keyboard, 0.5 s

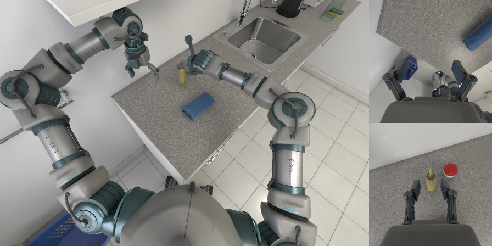R 0 516 598, -33 64 69, 90 -1 44, 48. L -166 468 460, 0 100 0, 98 0 -20, 96. Base. Head 12 62. Camera 1591, 0 89 46, 100 0 0

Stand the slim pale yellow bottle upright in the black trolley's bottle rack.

R> a11 f23 w25 x6
